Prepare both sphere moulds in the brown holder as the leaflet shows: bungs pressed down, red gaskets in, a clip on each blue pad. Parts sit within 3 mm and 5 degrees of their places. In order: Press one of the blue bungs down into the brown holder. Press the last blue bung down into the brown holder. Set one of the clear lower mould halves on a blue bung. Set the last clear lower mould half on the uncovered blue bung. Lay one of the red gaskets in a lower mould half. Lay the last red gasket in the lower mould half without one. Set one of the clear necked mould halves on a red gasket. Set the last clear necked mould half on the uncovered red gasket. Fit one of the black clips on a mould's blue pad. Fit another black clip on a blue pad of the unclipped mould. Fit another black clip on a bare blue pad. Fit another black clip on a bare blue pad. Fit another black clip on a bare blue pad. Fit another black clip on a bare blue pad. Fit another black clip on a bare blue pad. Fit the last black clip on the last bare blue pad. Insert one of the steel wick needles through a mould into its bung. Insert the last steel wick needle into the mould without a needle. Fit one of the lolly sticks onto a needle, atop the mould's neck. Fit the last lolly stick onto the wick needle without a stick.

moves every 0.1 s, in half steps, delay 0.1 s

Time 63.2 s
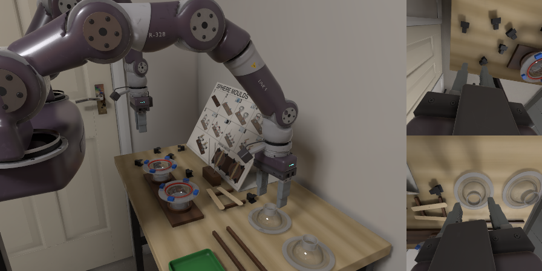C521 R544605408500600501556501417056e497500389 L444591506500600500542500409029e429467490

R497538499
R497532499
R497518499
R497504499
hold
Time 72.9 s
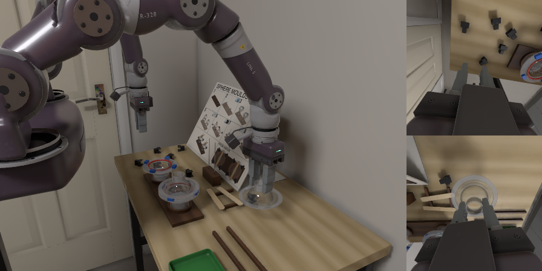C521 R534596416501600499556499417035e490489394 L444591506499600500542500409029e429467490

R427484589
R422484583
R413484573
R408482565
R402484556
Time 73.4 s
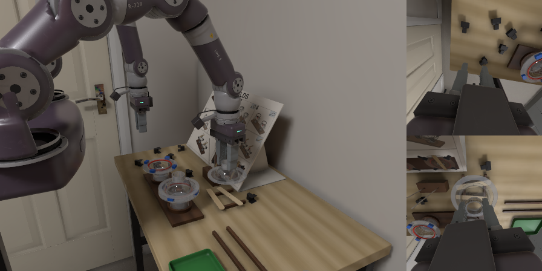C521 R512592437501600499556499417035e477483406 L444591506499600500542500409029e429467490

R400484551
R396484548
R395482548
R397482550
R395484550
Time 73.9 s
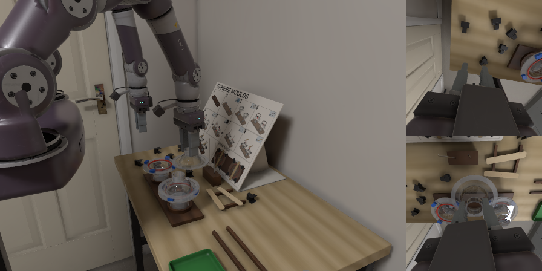C521 R486588451501600500556499417035e461477414 L444591506499600500542500409029e429467490

R400492546
R413500541
R437514526
R465526515
R485520506
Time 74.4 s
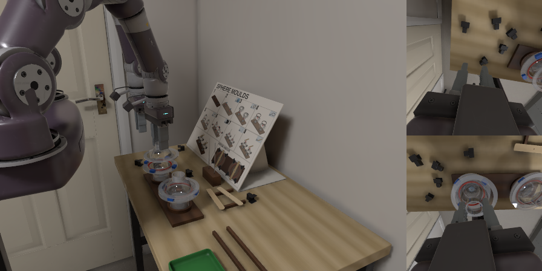C521 R467590461501600499556499417035e450478420 L444591506500600500542500409029e429467490

hold
R498498496
hold
R499500498
R499510498
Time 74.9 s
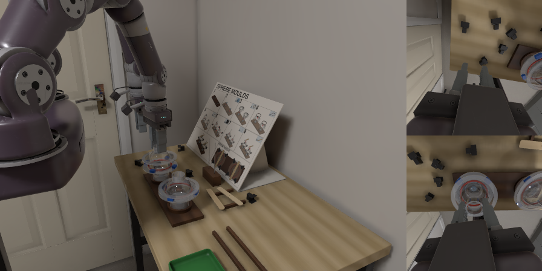C521 R466591461500600500556500417035e450479421 L444591506500600500542500409029e429467490

R499520498
R499522498
R497518499
R497508499
R498502496500500500521
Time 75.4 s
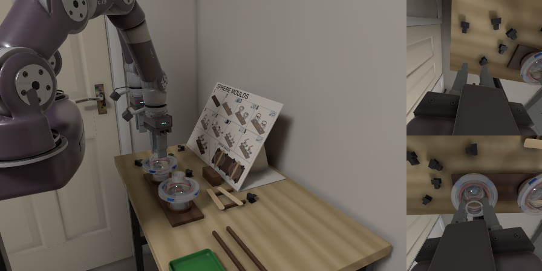C521 R466596461500600500556499417035e451482423 L444591506500600500542500409029e429467490

hold
hold
hold
hold
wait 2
R498478496
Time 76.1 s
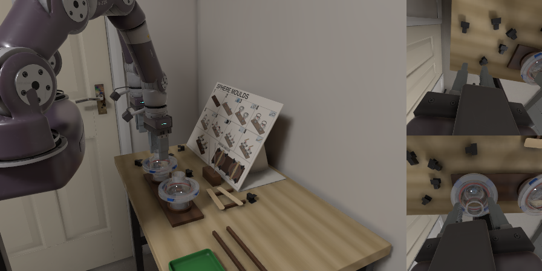C521 R466596461500600499556499417056e451483423 L444591506500600500542500409029e429467490

R501456493502502499464
R519450477502520499500
R539454458500540500500
R558460441500550500500
R569466428500554500500
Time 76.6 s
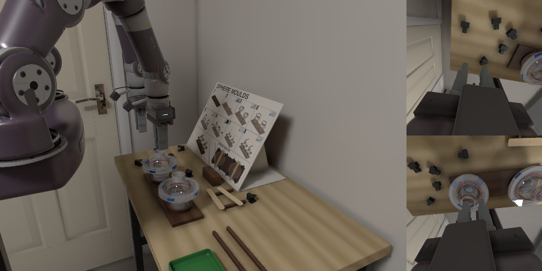C521 R472586455501600501539500408020e454473414 L444591506500600500542500409029e429467490

R574470423500556500500
R577470420498556501500
R575470421498556501500
R574470423497556499500 L500500500
R576470423499556498500 L503510507
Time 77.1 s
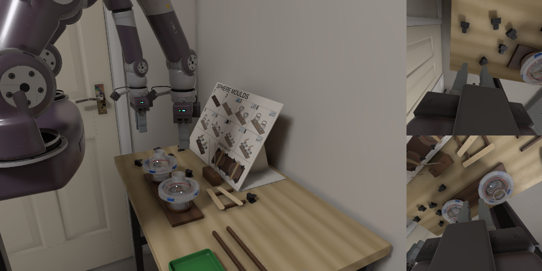C521 R492578435500600501489501401020e464466401 L444591506500600500542500409029e429467490

R577470420499556498500 L508524518
R575470421497556499500 L515544531
R574470423497556499500 L520558542501500497500
R574470423497556499500 L519562544
R571472425497552499500 L517558541
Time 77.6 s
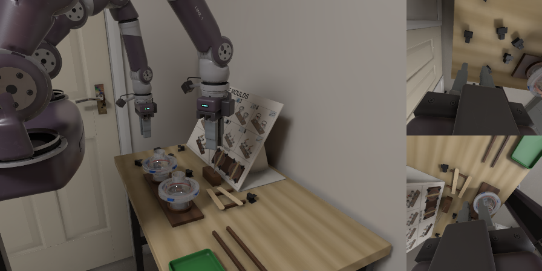C521 R512570415500600501441501419020e471463387 L448602514500600499542499409029e434480499

R555476440499542498500 L511546526
R539484458500530500500 L505534513
R520492476 L502516506
R507496491499504498500
hold
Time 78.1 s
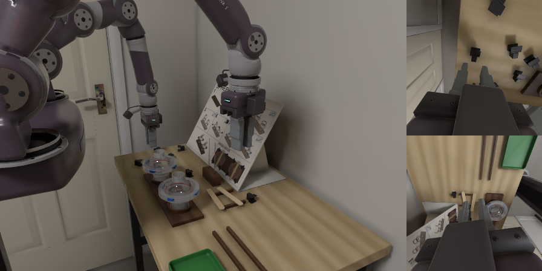C521 R523566404500600500421500438020e475463382 L450612519500600500542499409029e436488502

hold
L503508501
L507520506502502499500
R499500498 L504528505
L501528502
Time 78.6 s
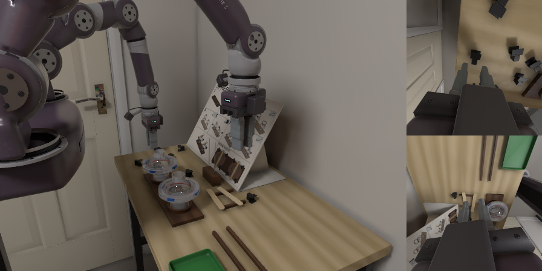C521 R523566404501600500421501438020e475463382 L451615521501600500541500409029e437492503

L499526498
L498522496500500500500
L498512496
hold
hold
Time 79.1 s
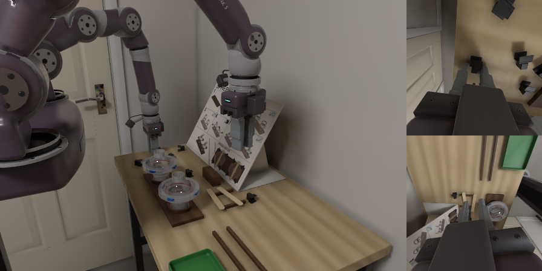C521 R523566404501600500421501438020e474463382 L451621520500600500541500409029e438496504

L499496498500500500472
hold
hold
hold
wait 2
L497480499
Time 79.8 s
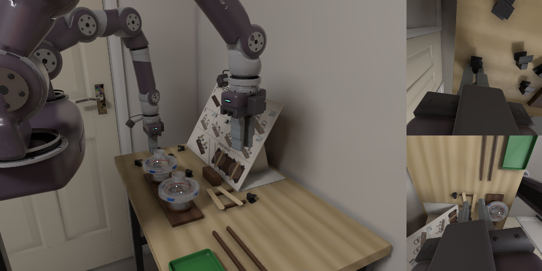C521 R523566404501600500421501438020e475463382 L452620520500600500541500409011e438496504

L498460494500502500500
L495454472500516500500
L490460446500530500500
L489468422500538500500
Re503504501 L487474408500540500500e522464458
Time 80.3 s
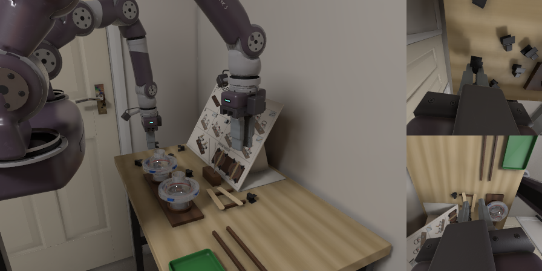C521 R523566404501600500421500438020e475463382 L450611513501600501528500404011e437487500

L486478400500542500500
L486480400498542501500
L486480400498542501500
L486478400498542501500
L486482404498540501500
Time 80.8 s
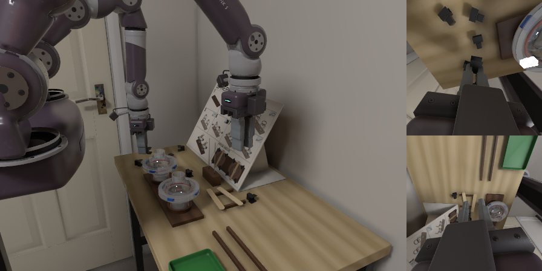C521 R523566404501600500421500438020e475463382 L447606487501600501489501401011e443479486

L485488413498536501500
L488500436498526501500
L492510460497516499500
L494510481497508499500
hold
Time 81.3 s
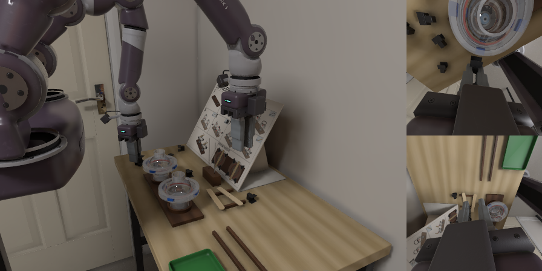C521 R523566404501600500421501438020e475463382 L445605470501600500465500406011e449478472

hold
hold
L508498494
L517500493
L518500492
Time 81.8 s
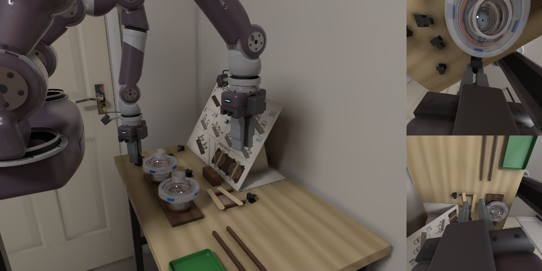C521 R523566404501600500421501438020e474463382 L446605469500600500464500407011e449478471

L517500493
L513500495
L509502496
L506502498
L506500498501502497500
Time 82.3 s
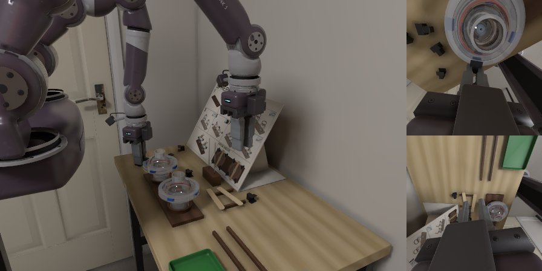C521 R523566404501600500421501438020e475463382 L449606468500600500465500406011e451479469

hold
hold
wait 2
L502500499
L498498501
hold
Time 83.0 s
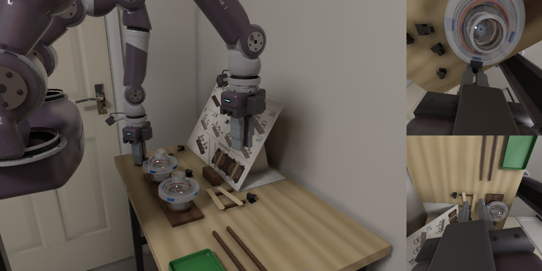C521 R523566404501600500421501438020e475463382 L449606468500600500464500407011e451479468

L497498499500500500517
hold
hold
hold
hold
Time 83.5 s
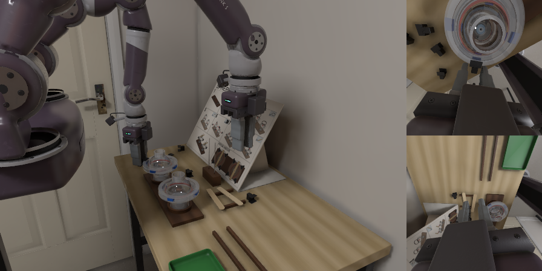C521 R523566404501600500421501438020e475463382 L449606468500600500464500407028e451479469

hold
hold
L496474500
L491450504
L482454525500496500500
L476474551500492500500
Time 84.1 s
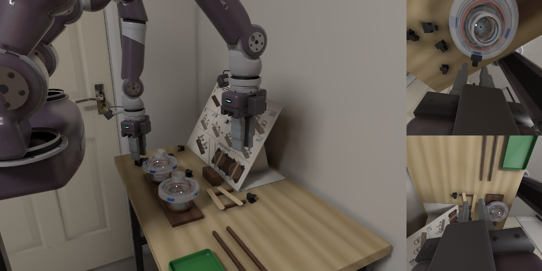C521 R523566404501600500421501438020e474463382 L447598470501600500465500406028e445471470

L470506573500490500500
L466534586500490500500
L465548586501490502500
L468548579503492501500
L475542554
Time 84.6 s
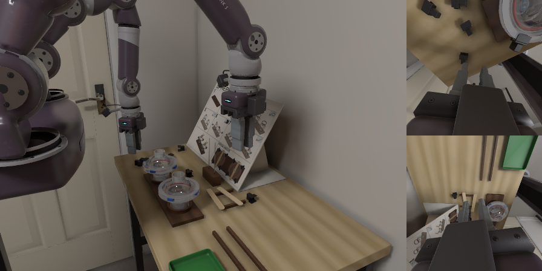C521 R523566404501600500421501438020e475463382 L440605489500600499472499404028e439477487

L485536530502496499500
L493520514
hold
hold
hold
